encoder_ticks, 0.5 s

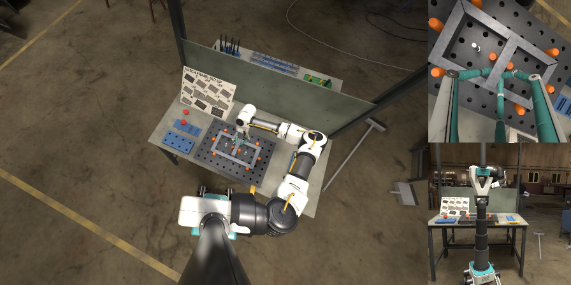R joints 74 36 -101 99 91 -75 -9, 476 -112 923, -28 9 -96, 32 95 -1, 14, tips 0 -26 198, 4 6 196, -4 6 196. Torso joints 545. Base. Camera 32 -2 2043, 36 4 -93, 11 -99 0
2890,2453,902,3170,3080,1192,1947,14,0,-26,198,4,6,196,-4,6,196,545,0,0,2048

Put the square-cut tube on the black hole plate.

2877,2450,898,3161,3065,1204,1942,36,0,17,179,-14,-25,181,11,-24,183,545,0,0,2048
